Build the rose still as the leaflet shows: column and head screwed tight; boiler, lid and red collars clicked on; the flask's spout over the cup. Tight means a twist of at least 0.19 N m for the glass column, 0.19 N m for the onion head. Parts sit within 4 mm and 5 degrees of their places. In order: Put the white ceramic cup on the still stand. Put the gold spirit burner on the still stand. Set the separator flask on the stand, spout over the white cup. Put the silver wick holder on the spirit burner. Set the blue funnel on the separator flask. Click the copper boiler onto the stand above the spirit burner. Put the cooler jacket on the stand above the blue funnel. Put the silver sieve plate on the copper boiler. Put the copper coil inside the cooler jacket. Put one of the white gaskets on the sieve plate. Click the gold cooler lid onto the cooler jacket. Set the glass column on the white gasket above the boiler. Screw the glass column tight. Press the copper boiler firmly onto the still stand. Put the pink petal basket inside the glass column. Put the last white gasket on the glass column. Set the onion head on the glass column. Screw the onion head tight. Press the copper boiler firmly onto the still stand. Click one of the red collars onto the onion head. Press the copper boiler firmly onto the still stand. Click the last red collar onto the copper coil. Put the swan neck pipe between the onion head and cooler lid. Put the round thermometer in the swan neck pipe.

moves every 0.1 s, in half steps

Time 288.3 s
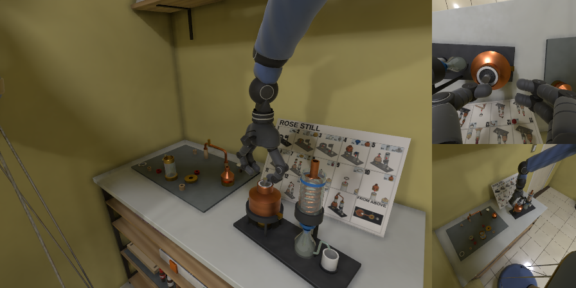C522 R532590401500600501438500578042t500467658i515531660m485532661e539444311

R497492501
R497488501t500499500i500502500m500501499
R496480504e501490503
R491474509t500497500i500503500m500503500
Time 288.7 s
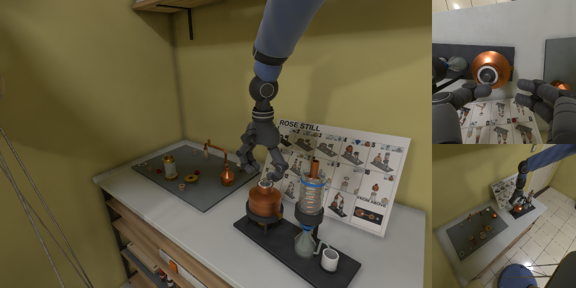C522 R532588402500600501438500578043t500466658i515532660m485532660e539443311

R484466519t500496503i500504503m500504503
R475464528t500497502
R465464539t500495507i500505507m500505507
R455470547500502500500
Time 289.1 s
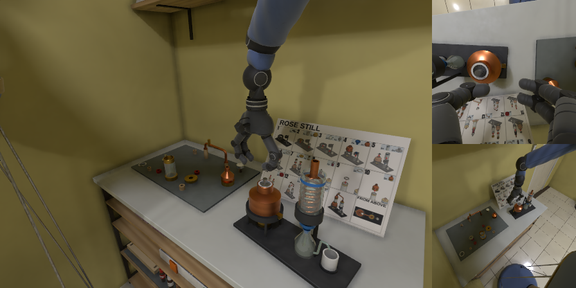C522 R527581407500600501438500578052t500462662i515537664m485537664e539441315

R444480555499504502500t500493512i500505511m500505511e504498555
R437488560499504502500t500497505i500502503m500502503e503500566
R433498563500504500500t500491509i500505507m500505507e501508570
R430506561502506501500t500499501i500502502m500502502e498516572
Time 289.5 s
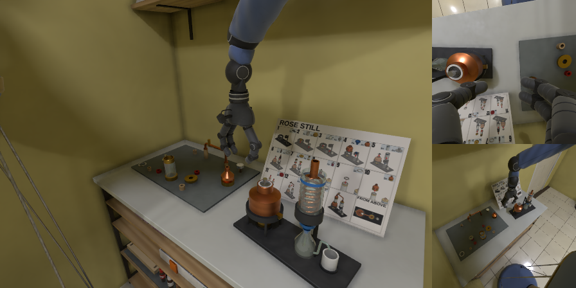C522 R515579420500600501440499580064t500455672i515542672m485542672e540441329

R429506563502506501500t500492504i500509506m500509506
R430504561502506501500t500502500i500501503m500502503
R429506558502506501500t500492502i500509503m500509503
R429510558502506501500t500496501i500504501m500504501e488520574
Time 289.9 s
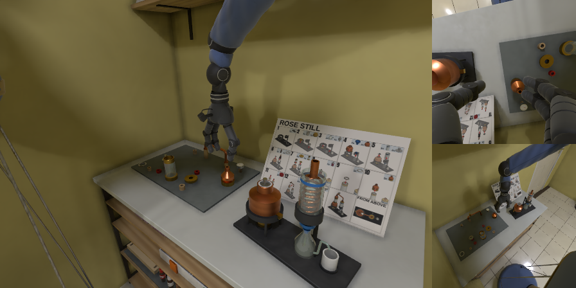C522 R501581433499600502444498583075t500451675i515548677m485549677e539445345

R428510560502506501500t500487501i500512501m500512501
R429508563502506501500t500499501i500501501m500501501
R429512558t500493500i500508500m500507500
R430516557500504500500t500497500i500504500e476528575
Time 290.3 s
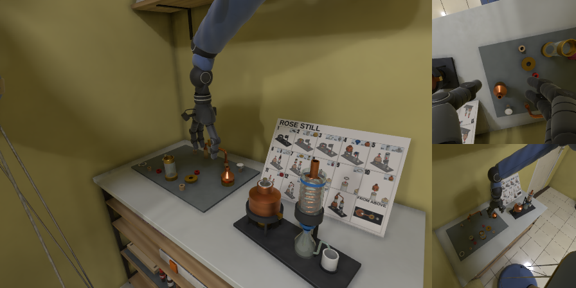C522 R486584446499600502448498585090t500443677i515556678m485556678e535449362

R432524556500506500500t500487500i500513500m500513500e474528574
R435530555502506501500t500497500i500503500m500503500e473532569
R444534546502504501500t500491500i500509500m500509500e474534556
R456526539502504501500t500498500i500502500m500502500e478528545
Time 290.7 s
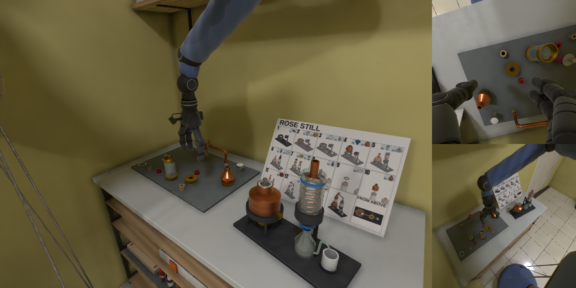C522 R473591458499600502451497587107t500435677i515564678m485564678e529455378

R468522529t500489500i500511500m500511500
R475516519t500491500m500509500
R486504511
hold
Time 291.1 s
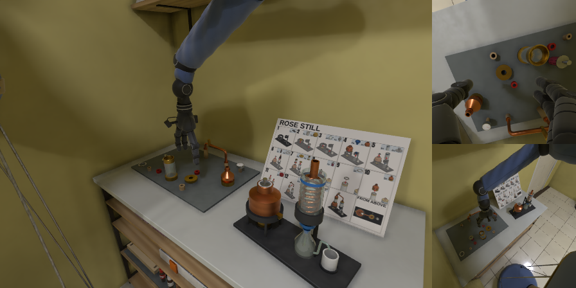C522 R468595462498600502452497588128t500424677i515574679m485575678e526459383

hold
hold
hold
Rt500497500i500503500m500502500
Rt500492501i500508500m500507500
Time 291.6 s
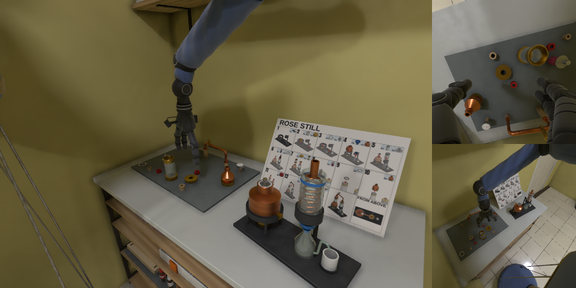C522 R468595462498600503452497588132t500421677i515576678m485576678e526459383

Rt500491501i500511500m500511500
Rt500492501i500510500m500512500
Rt500495501i500508500m500508500
Rt500494499
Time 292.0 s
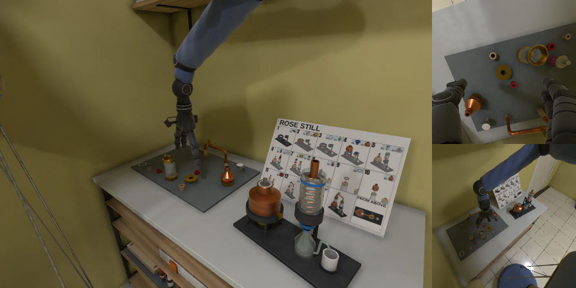C522 R468595462498600503452497588152t500411678i515589678m485590678e526459383

Rt500496499i500502500m500501500
hold
R496500498t500503500i500496500m500496500
R496504498t500503501i500498501m500498501
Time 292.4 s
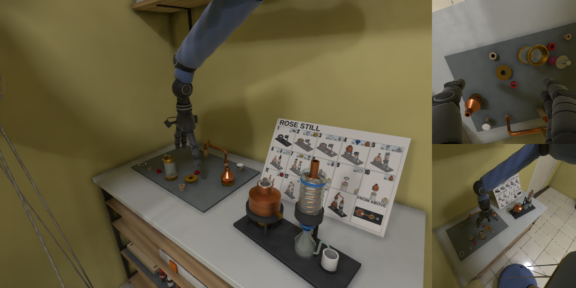C522 R468595462498600503452497588152t500410677i515588679m485588679e526459383

R496508500t500504501i500497501m500497501
R495516502t500505499i500495499m500495499
R496524500501502498500t500510499i500490499m500490499
R497532501t500509499i500491499m500491499
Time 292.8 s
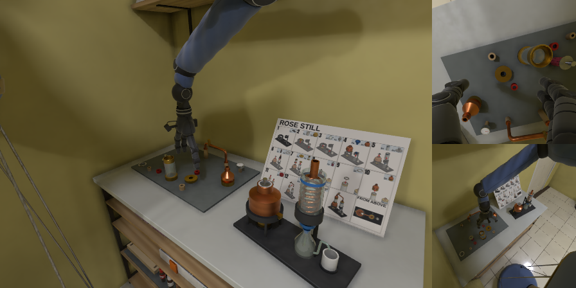C522 R467599462499600503453497588139t500418677i515580678m485580678e525462384

R498538499t500509499i500490499m500490499
R498542499t500507500i500489500m500489500e490524506
R497544496t500506500i500488500m500488500
R498542499t500506500i500488500m500488500
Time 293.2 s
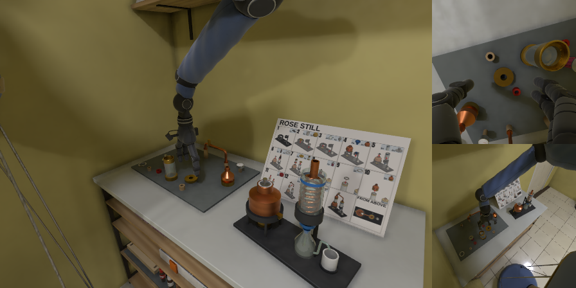C522 R467609462499600503453497588117t500427677i515567678m485567678e523467385

R498540499t500506500i500488500m500488500
R498538499t500507500i500488500m500488500
R498536499t500508500i500488500m500488500
R498530499t500509500i500489500m500489500
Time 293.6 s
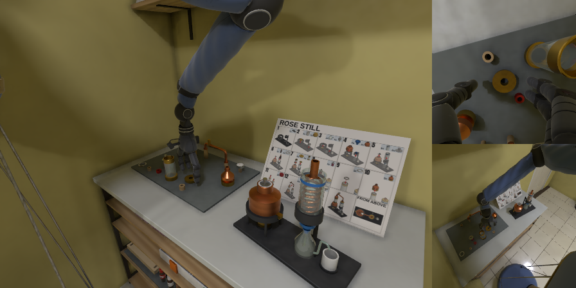C522 R468618462499600503453497588094t500436677i515553678m485553678e521473385

R498524499t500509500i500495500m500495500
R497518501501500498500t500509500i500496500m500496500
R497512501t500509500
Rt500509500e497502505
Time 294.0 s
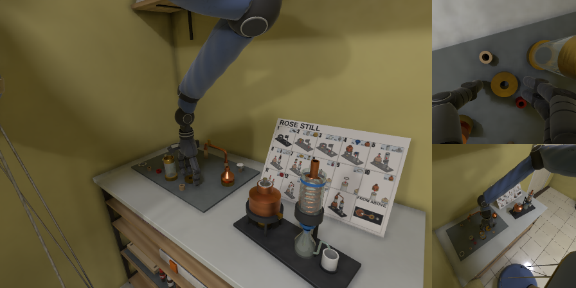C522 R468622462499600503453497588079t500447677i515548678m485548678e520476386

R496500498t500501500i500496500m500496500
Rt500502500i500499500m500499500
Rt500502500i500498500m500498500
Rt500506500i500497500m500497500
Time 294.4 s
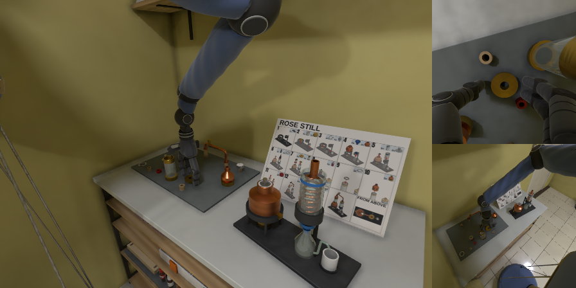C522 R467622462499600503453497588073t500450677i515546678m485546678e520476386

Rt500501500i500499500m500499500
Rt500501500i500501500m500501500
R498500499
R498504499i500502500m500502500
R498508499
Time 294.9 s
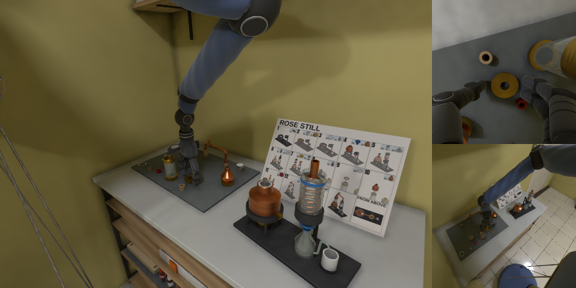C522 R468622462499600503453497588072t500452677i515546678m485546678e520476386

R497508501
R497504501
R498498499
R498498499
hold
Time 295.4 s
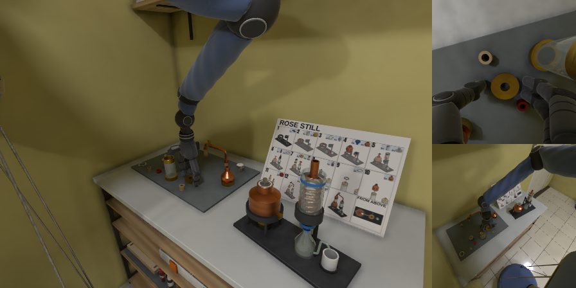C522 R468623462499600503453497588072t500452677i515546678m485546678e519477386

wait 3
Rt500503500i500497500m500497500
R497498501t500505500i500495500m500495500
hold
Rt500505500i500495500m500495500
Rt500505500i500495500m500495500
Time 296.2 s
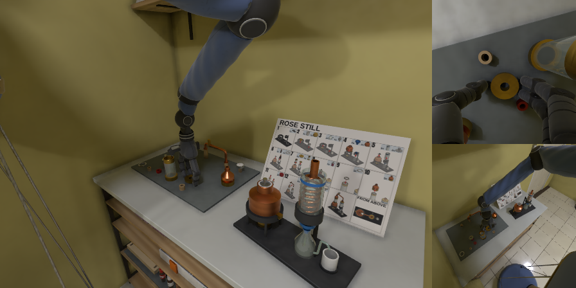C522 R468623462499600503453497588064t500456677i515542678m485542678e519477386

Rt500506500i500495500m500495500
Rt500506500i500495500m500495500
Rt500506500i500495500m500495500
Rt500506500i500495500m500495500
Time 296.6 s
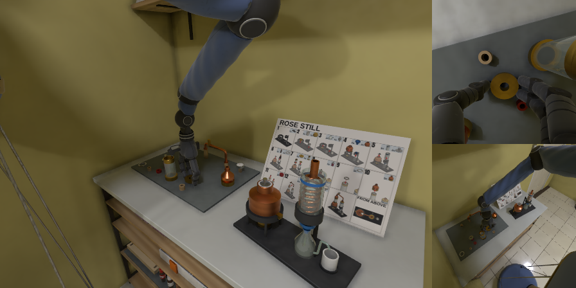C522 R468623462499600503453497588053t500461677i515537678m485536678e519477386

Rt500502500i500499500m500495500
Rt500503499i500498499m500499499
Rt500508498i500494499m500495499
Rt500514497i500490498m500492498
Rt500516496i500489498m500489498
Ri500489497
Ri500488497
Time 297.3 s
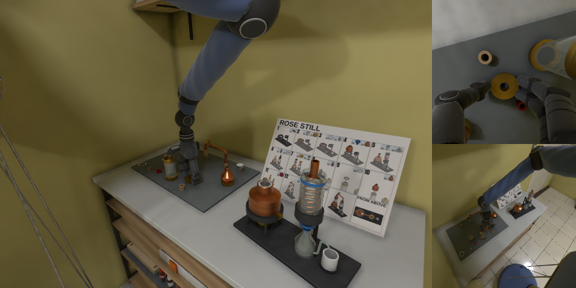C522 R468624462499600503453497588048t500464677i515535678m485534678e519477386

hold
Rm500489497
hold
hold
R498496499
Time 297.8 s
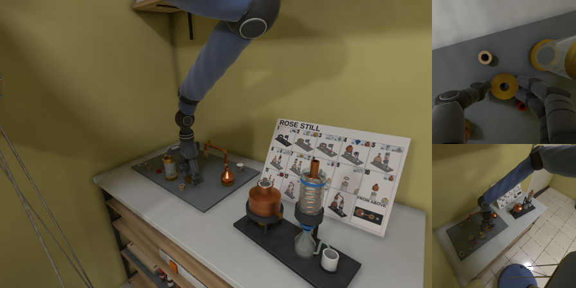C522 R468623462499600503453497588048t500464677i515535678m485534678e519477386

R498492499
R498488499
R496484498
R496478498
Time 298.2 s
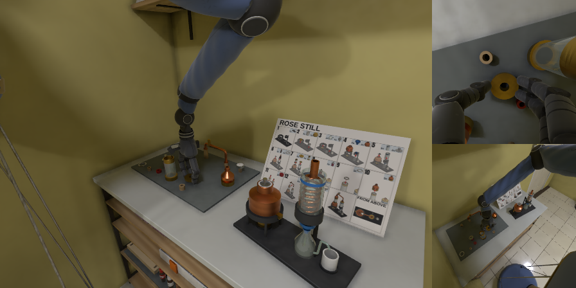C522 R467621462499600503453497588048t500464677i515535678m485534678e520476385

R498474499
R500476500
R499480502
R497484501
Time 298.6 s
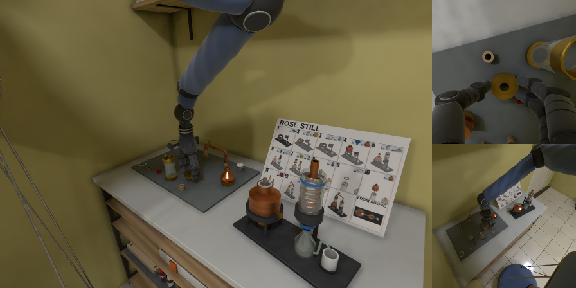C522 R468617462499600503453497588048t500464677i515535678m485534678e521474385

R497486501
hold
hold
hold
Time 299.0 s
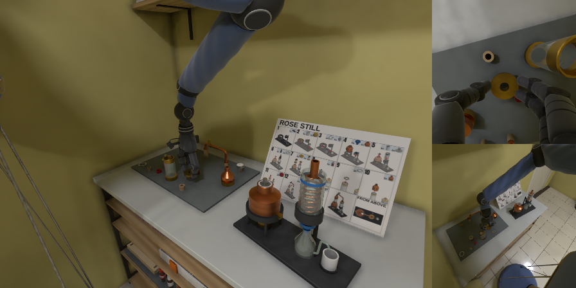C522 R468616462499600503453497588048t500464677i515535678m485534678e522473385

R499486497
R499470497
R502454496e512470495
R506442492
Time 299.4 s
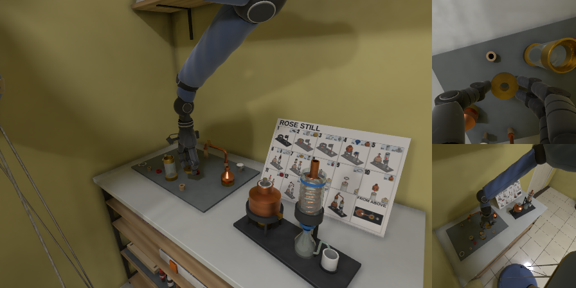C522 R468609461499600503453497588048t500464677i515535678m485534678e523470384

R514430485
R523424476
R530424470e528448458
R537428462497498501500e528448452
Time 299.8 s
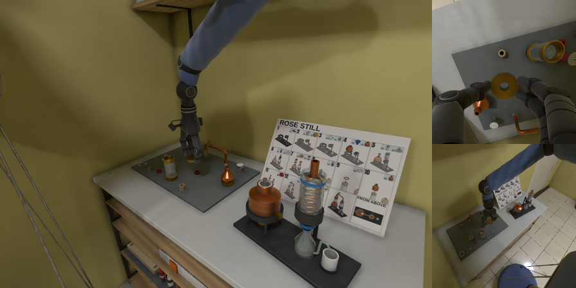C522 R474594456499600504453497588048t500464677i515535678m485534678e529459376

R542432456e530452439
R547438450e530458430
R549440446e528458425
R546444447500498500500e524460425
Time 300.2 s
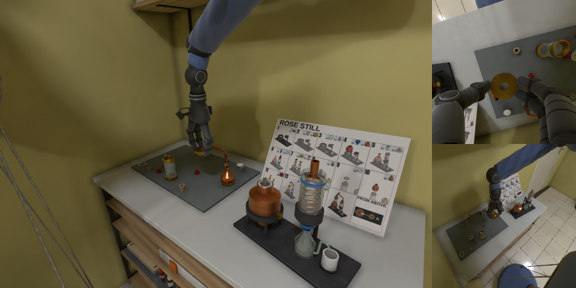C522 R485581445499600503452497588048t500464677i515535678m485534678e535449362

R547446450e519462425
R548448448e518462424
R550450444
R551456438497498501500
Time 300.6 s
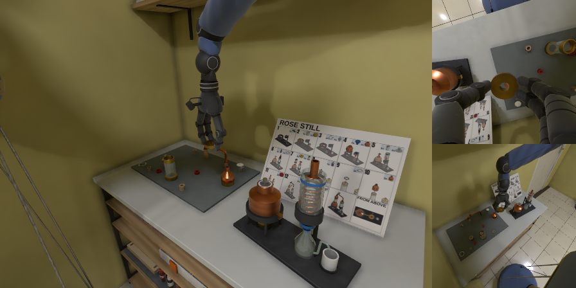C522 R496571433499600504451496587048t500464677i515535678m485534678e539441345

R554458435
R554464435498498499500e506476411
R556468436e503476412
R556470436498498499500e500480411
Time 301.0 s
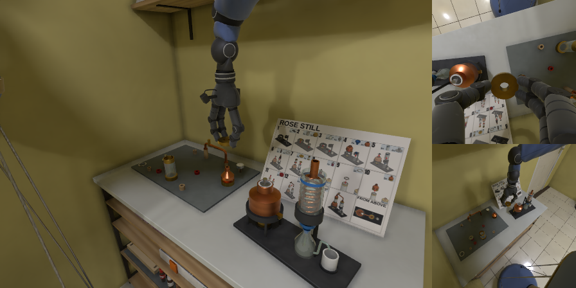C522 R508564419499600503450496586048t500464677i515535678m485534678e540435326

R555472434e497484411
R556466436500498500500
R552470436
R553466439498498499500
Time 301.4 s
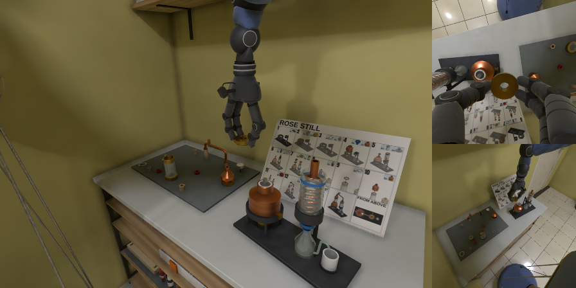C522 R520558405498600504448496586048t500464677i515535678m485534678e539432307

R552468436
R552466434
R555464434e481486421
R555464434499498497500e480486428
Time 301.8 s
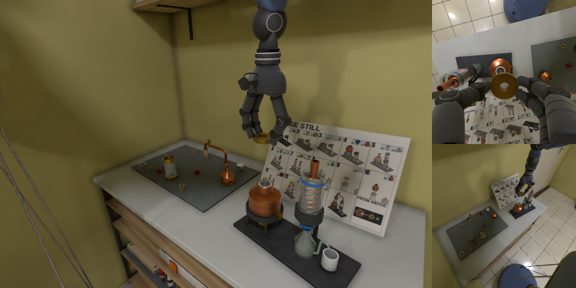C522 R533551391499600503448497585048t500464677i515535678m485534678e535430290

R554468435e479492429
R552474434498498499500
R554482435
R555484438
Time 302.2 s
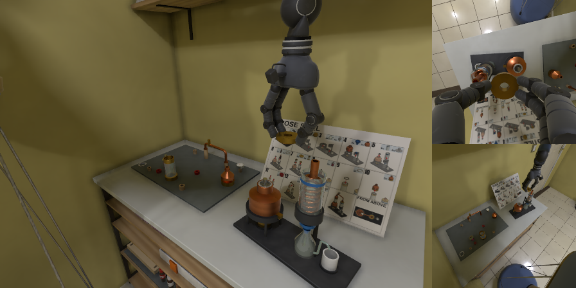C522 R545546377499600503446497584048t500464677i515535678m485534678e530429275

R549492442
R539498448
R530508457
R522514469
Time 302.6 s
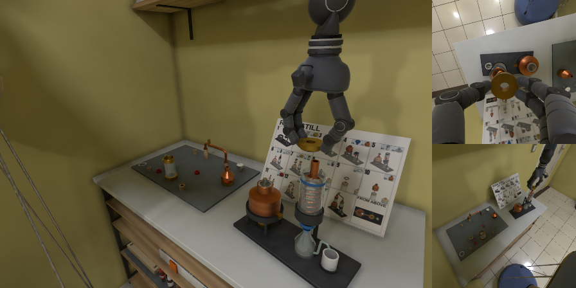C522 R554548367499600503446497584048t500464677i515535678m485534678e526431267

R512516481
R505516489
R498514495
R496508498
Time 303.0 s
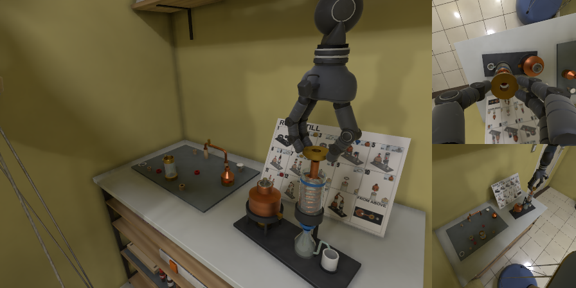C522 R555552364499600502447497585048t500464677i515535678m485534678e526432265

R496502500
hold
hold
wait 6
R498498499
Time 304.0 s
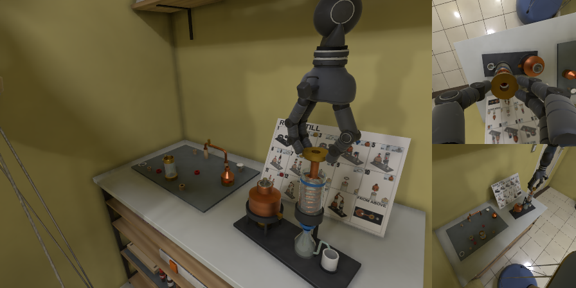C522 R555552365499600502447498585048t500464677i515535678m485534678e526432265

R498500499
R498502499
R496504498
R496504498
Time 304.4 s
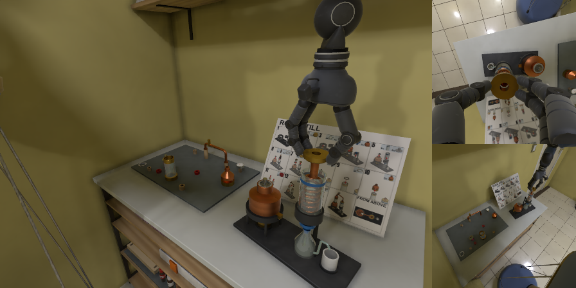C522 R556553364499600502447498584048t500464677i515535678m485534678e526432266

R498502499
R497502501
R496504500
R496504498
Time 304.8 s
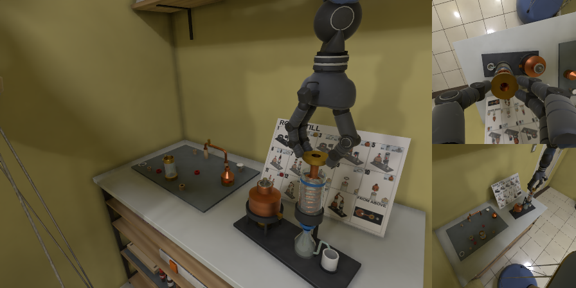C522 R556555364499600502447498584048t500464677i515535678m485534678e526433266

R496504498
R496506500
R496508500
R497508501
